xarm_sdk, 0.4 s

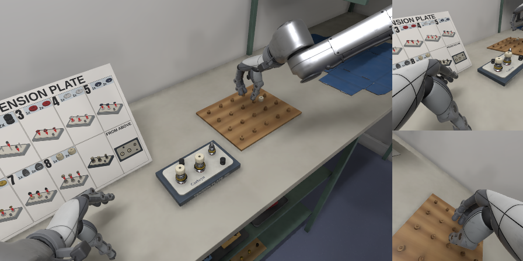R 602 -406 118, -1 0 -100, 99 -11 -1, 26, tips 15 30 134, 26 71 135, 7 72 135, -11 43 72. L 532 127 78, -6 -45 -89, -91 40 -15, 104, tips 9 10 133, 25 -112 135, 6 -113 135, -11 -113 131. Base. Camera 189 160 601, 56 -47 -68, -67 -74 -4
right.set_servo_cartesian([601.6, -406.5, 118.0, -179.7, -0.1, 83.9])
right.set_gripper_position(214)
right.move_thumb(15.1, 29.5, 134.2)
right.move_index(26.0, 71.5, 135.2)
right.move_middle(6.7, 72.2, 135.1)
right.move_ring(-10.8, 43.4, 71.5)
left.set_servo_cartesian([532.1, 126.7, 78.2, -170.7, -25.8, -117.9])
left.set_gripper_position(850)
left.move_thumb(8.8, 9.9, 133.1)
left.move_index(24.9, -112.5, 134.8)
left.move_middle(6.5, -112.6, 135.3)
left.move_ring(-11.4, -113.3, 131.3)
base.move(0.0, 0.0, 0.0)

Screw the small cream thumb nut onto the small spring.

right.set_servo_cartesian([616.5, -476.1, 118.7, -179.8, -0.1, 84.6])
right.set_gripper_position(216)
right.move_thumb(15.3, 29.0, 134.3)
right.move_index(26.1, 71.7, 135.3)
right.move_middle(6.7, 72.4, 135.2)
right.move_ring(-10.8, 43.4, 71.6)
left.set_servo_cartesian([532.0, 126.4, 78.2, -170.7, -25.8, -117.9])
